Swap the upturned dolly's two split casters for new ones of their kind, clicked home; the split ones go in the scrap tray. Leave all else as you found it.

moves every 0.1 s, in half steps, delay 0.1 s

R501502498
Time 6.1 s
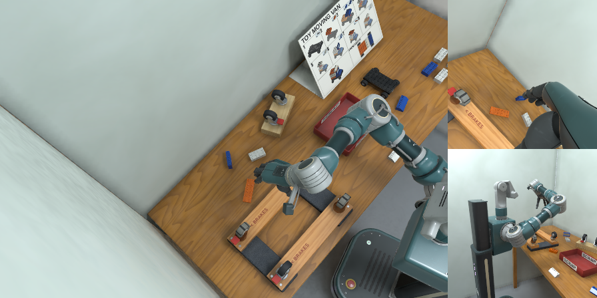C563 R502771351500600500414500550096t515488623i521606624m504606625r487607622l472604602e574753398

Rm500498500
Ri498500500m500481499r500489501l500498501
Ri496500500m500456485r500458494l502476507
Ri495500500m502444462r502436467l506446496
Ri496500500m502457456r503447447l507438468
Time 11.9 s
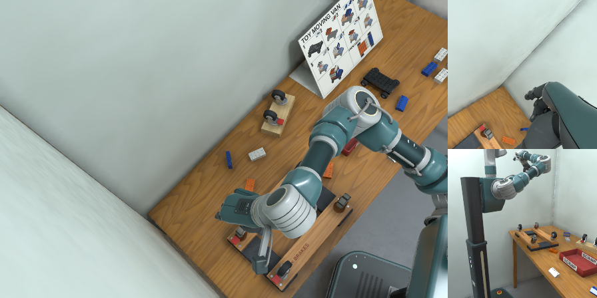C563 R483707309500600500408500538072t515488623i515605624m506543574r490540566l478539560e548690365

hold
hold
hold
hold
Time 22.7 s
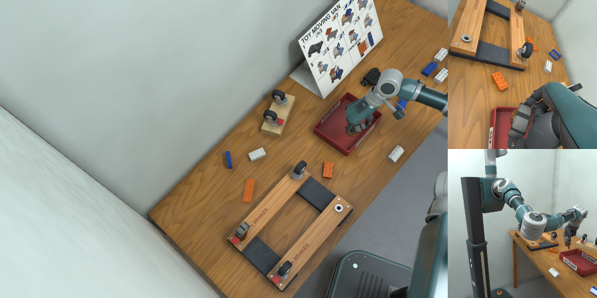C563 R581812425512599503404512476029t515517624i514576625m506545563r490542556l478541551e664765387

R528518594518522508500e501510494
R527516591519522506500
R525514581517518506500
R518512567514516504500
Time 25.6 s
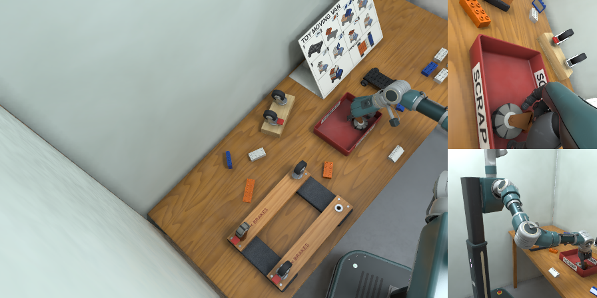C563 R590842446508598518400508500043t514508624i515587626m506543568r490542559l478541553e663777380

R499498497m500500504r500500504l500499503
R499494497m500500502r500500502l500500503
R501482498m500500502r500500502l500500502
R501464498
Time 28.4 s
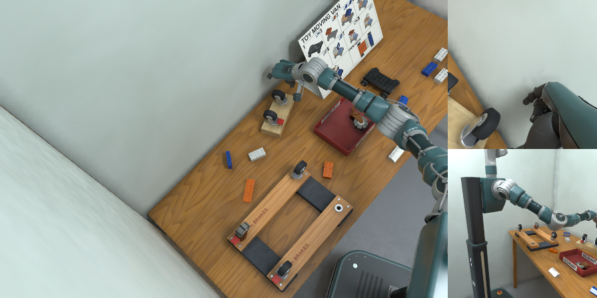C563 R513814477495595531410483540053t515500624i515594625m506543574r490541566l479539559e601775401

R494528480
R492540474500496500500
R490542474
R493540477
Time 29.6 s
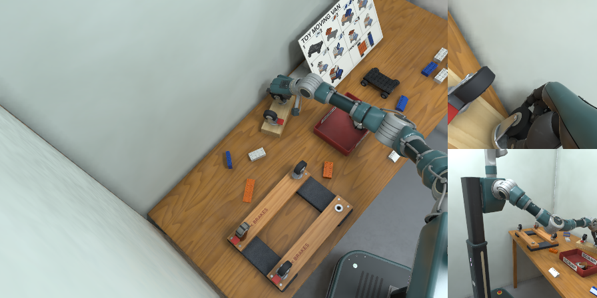C563 R511829471495595530409483537032t515515624i515580626m506543574r490541566l479539559e599780397

Rt504544485i505457485m500500497
R502498496m500500497r500500497
Rt505546483i506454482m500500497r500500497l501501498
R501498498i503454481m500500497l501501498
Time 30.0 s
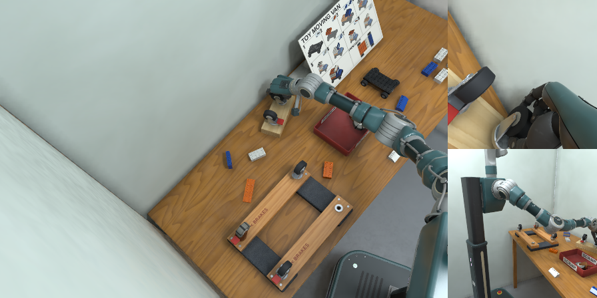C563 R511829471495595530409483537029t514517624i519579626m506543570r490541562l479540556e600780397

Rm500500497r500500497l501501498
Rt507544484i505456484m500500497l500500498
Rt506540487i505461487m500500497r500501497l500500498
R501492498t504534490i504467491m500500497l500500498
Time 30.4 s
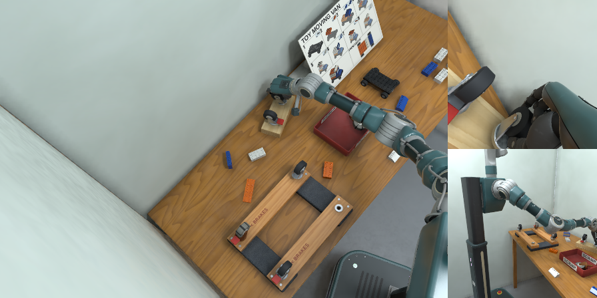C563 R511829471495595530409483537030t515516625i515578625m506543566r490541559l479540553e600780397

R501484498t503530492i503471493m500500497r500501497l500501498
R502474496t502528493i502473494m500501498r500501498
R502462496t502527493i503474494
R501448494t502527494m500502499r500501499
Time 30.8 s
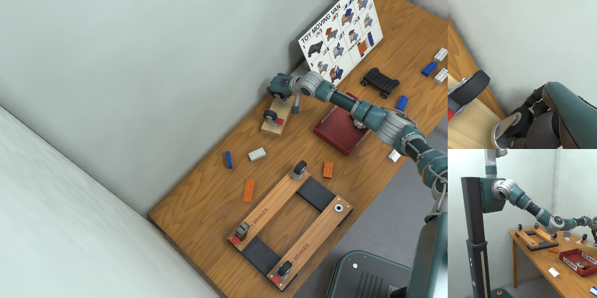C563 R511824471495595530409483537030t516516624i514579625m506544563r490542557l478541551e601779398

R502436490t502528493i504472493r500501499
R509440480t502536489i504465489
R516458465t503540487i505462487
R514480465t503543485i505459486
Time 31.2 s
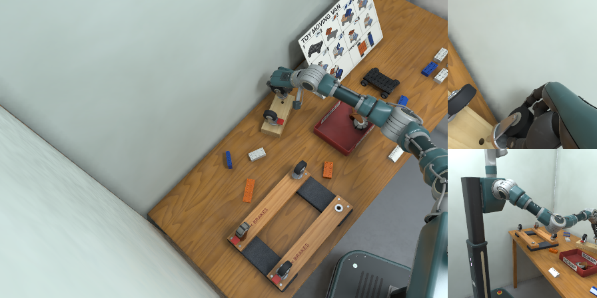C563 R512812467494595531409483537031t516516624i516578625m506546563r490543556l478541551e606777400

R506492481
Rt507545483i498456482
Rt510546482i500455481
Ri501455482
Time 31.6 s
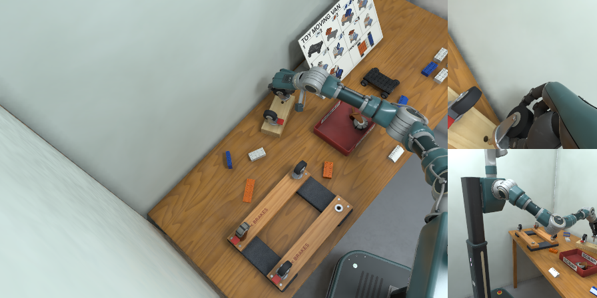C563 R513811465494595530409483537030t514517624i517579625m506546563r490543556l478541551e608778400

R502488495t508543484i504458484
R505468489500498500500t503539487i505461488
R511450476500496500500t500535489i505465490
R515438456500494500500t498532491i505468492
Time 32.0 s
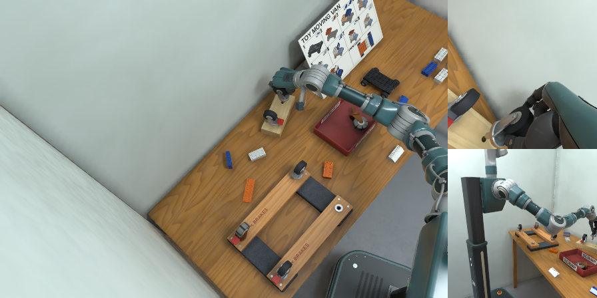C563 R514805463494595530408483536030t520517624i513578625m506546563r490543556l478541551e610776401

R518444445500486500500t498529493i505471494
R519464447498474499500t498527493i505473494
R523484444498464499500t498526494i504474495
R527490431498462499500i504473494
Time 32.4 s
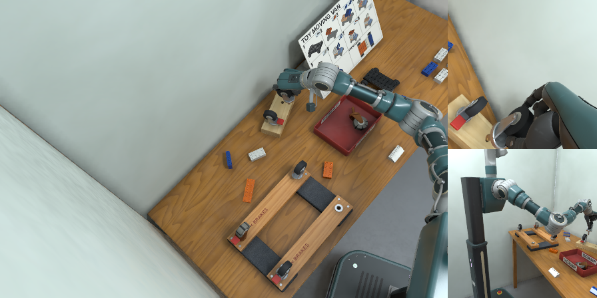C563 R518796452489595529403483519031t517516624i515579625m506546563r490543556l478541551e620772403

R532492416498462499500t501535490i504465490
R533494412498462499500t502540487i505461487
R533494412498462499500t503543485i505458485
R533494412498462499500
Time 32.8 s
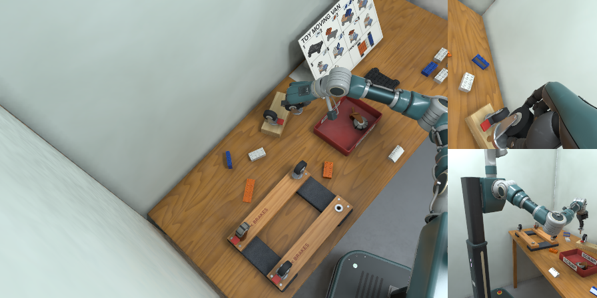C563 R524795434482595525402483492031t516516624i513578625m506546563r490543556l478541551e633768402

R533494412498460499500t503541486i507460486
R532494414498460499500t504542485i502457484
R531494417498462499500t507545483i501455482
R528494423498462499500t507544484i504456484
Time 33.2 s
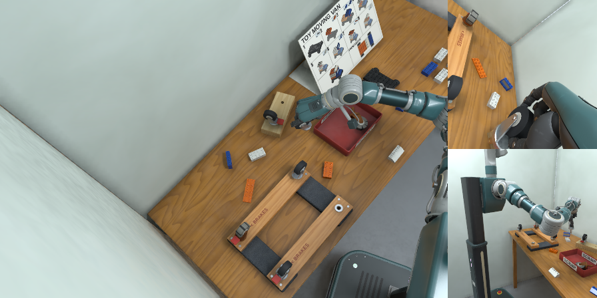C563 R530793415476595519408484464030t514517624i515579625m506546563r490543556l478541551e641766401

R529496421496462498500t506541486i505459486
R532496414496464498500t505538488i505462488
R534498410498464499500t504535490i503465490
R534498410498462499500t504534490i501466490
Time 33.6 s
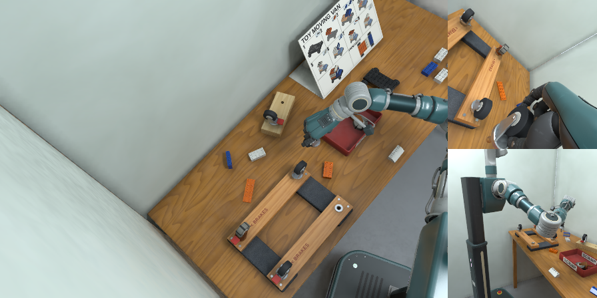C563 R537792397473596511421484441030t515517624i518579626m506546563r490543556l478541551e645768398

R531502411498462499500t504535489i501464489
R531508413498462499500t503534490i504466491
R532518414498462499500t502532491i505469492
R532528416498462499500t501531492i505470493
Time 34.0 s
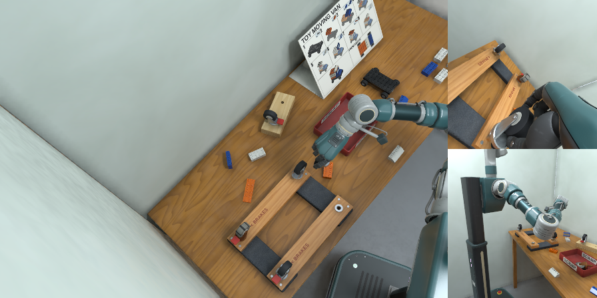C563 R543794378471596502441484421031t517517624i513579625m506546563r490543556l478541551e648770396

R532540416497462501500t501530492i505471493
R530550415498462499500t501529493
R530552419498464499500t501532491i503468491
R526548428498468499500t501535490i504465490
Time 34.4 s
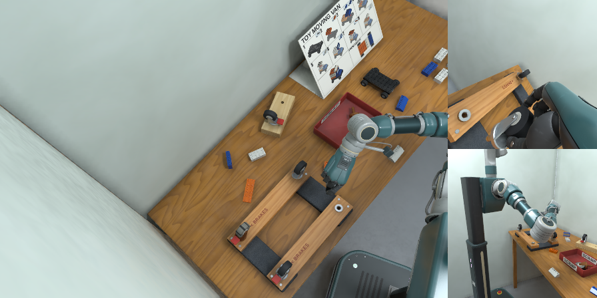C563 R550804360472596494465484408031t517516624i515579625m506546563r490543556l478541551e648774394

R520540441498476499500t502537489i505464489
R514528458500482500500
R510516474500488500500t502536489
Rt502539487i503461487
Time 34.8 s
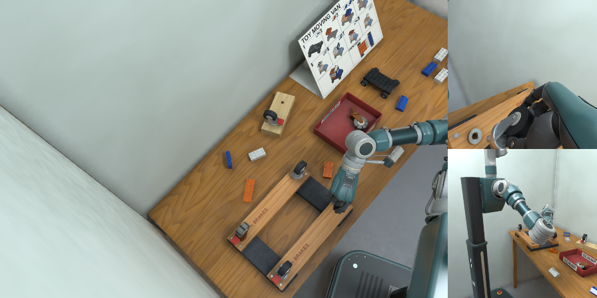C563 R553811350473596490479484404031t516517624i517579626m506546563r490543556l478541551e647777392

Rt503541486i503459486
Rt504542486i506459486
Rt503539487i507462488
Rt503538488i504462488
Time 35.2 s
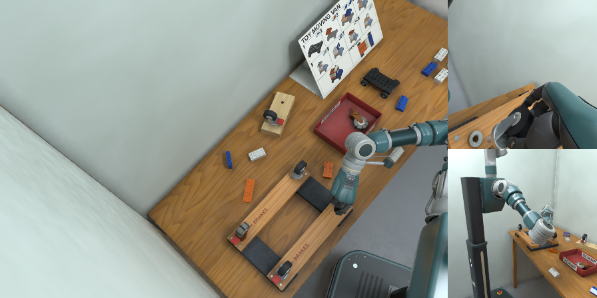C563 R553811350473596489479484404031t516517624i515579625m506546563r490543556l478541551e647777392

R501502498t502536489i504464489
R499504497t505541486i498459485
Rt508545483i500455482
Rt508544483i503456483
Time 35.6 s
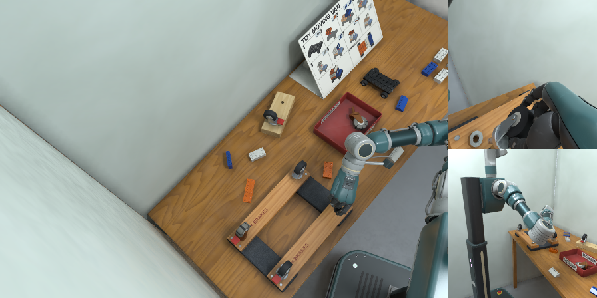C563 R553811350473596489479484404030t513517624i518579626m506546563r490543556l478541551e646777392

Rt508542485i503458485
Rt506541486i504459486
R501502498t505538488i505462488
R510506498497500501500t502535489i504465490
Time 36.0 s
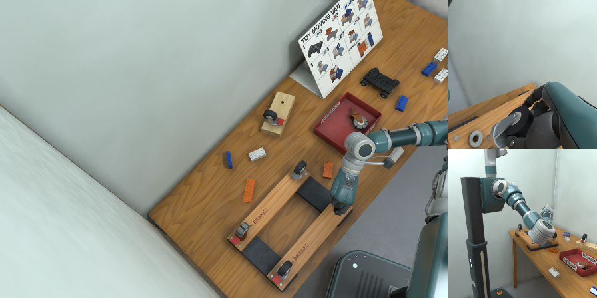C563 R553811350473596489479484404030t517517624i517579626m506546563r490543556l478541551e647777392

R516512498t502533491i501467491
R519516497497500501500t503535489i501465489
R515518496497500503500t502534490i505467491
R508518497t501530492i505470493
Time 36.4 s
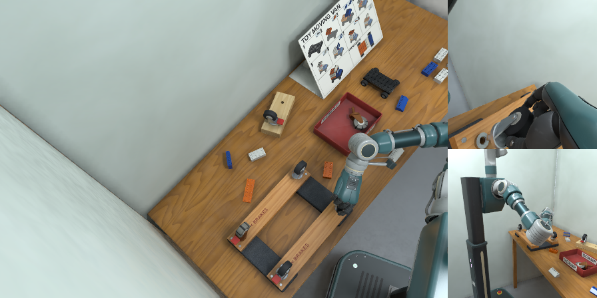C563 R556814350472595487479481404031t518517624i515579625m506546563r490543556l478541551e651777389

R503518497t500531492
R501516498i504469492
R499516497t500533491i503468491
R499518497t501534490i503466490
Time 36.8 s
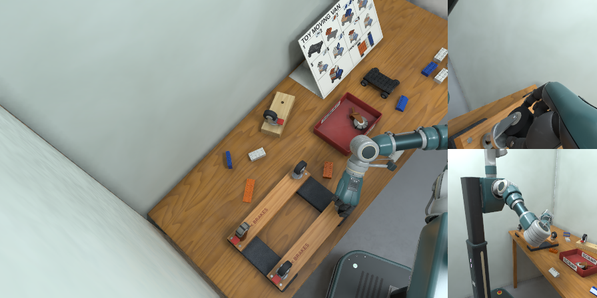C563 R557817349472595487479480404031t515517624i515579625m506546563r490543556l478541551e652778388

R500520500t504537488i505462488
R502520501t506540486i507458486
Rt508543484i508453483
Rt507542484i504452482
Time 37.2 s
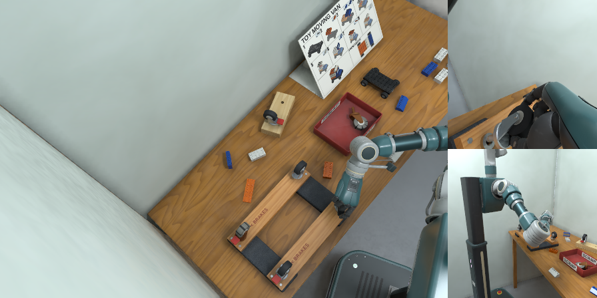C563 R557818349471595487480480404028t511521623i515583625m506546563r490543556l478541551e652778388

Ri506450482
R501512498i508449481
R501500498t509538486
R500488500
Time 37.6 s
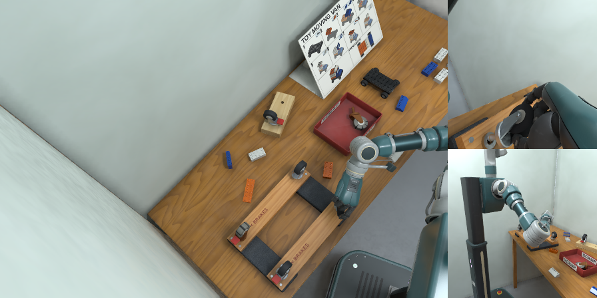C563 R557818350472595487479481404028t511522623i516584625m506546563r490543556l478541551e652778388

R493478501
R487470501t506540484i505450482
R484472502i505451483
R484478502t505540485i505452484
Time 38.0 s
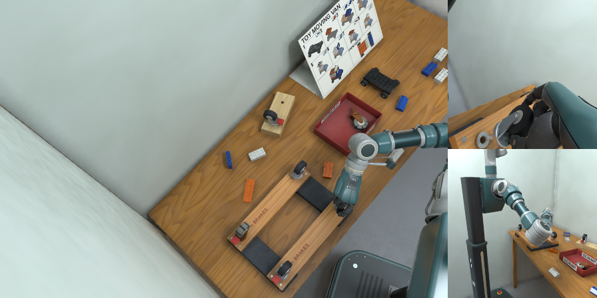C563 R555813350472595487479481404028t514521624i518582625m506546563r490543556l478541551e650777390

R488488501
hold
hold
hold
